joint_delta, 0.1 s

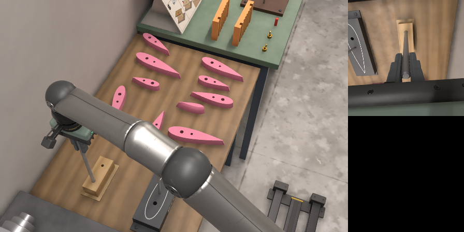R joints 9 51 -8 51 7 79 75, 702 -143 1015, 0 1 -100, 100 0 0, 11. Torso joints 507. Base. Camera 221 300 1985, 24 -53 -81, -92 -38 -2

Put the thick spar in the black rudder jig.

R500499499493499508501489
